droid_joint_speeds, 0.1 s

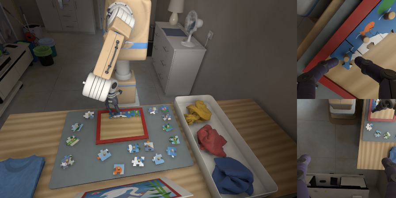R joints 164 -20 -132 71 7 84 147, 279 54 616, 0 0 -100, 0 100 0, 126, tips 0 -74 146, 0 74 147. L joints 35 53 -107 123 -41 -58 93, 90 288 56, 0 0 -100, -71 70 0, 28, tips 0 23 146, 0 -22 146. Torso joints 666. Base. Camera 59 970 805, -21 -71 -68, -98 19 10

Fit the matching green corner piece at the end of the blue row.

[0.00, 0.00, 0.00, 0.00, 0.00, 0.00, 0.00, 0.00, 0.000, 0.000, 0.000, 0.000, 0.000, 0.000, 0.08, 0.05, 0.05, 0.20, -0.32, -0.03, 0.29, 0.77, 0.000, 0.000, 0.000, 0.000, 0.000, 0.000, 0.000, 0.000, 0.000, 0.00]
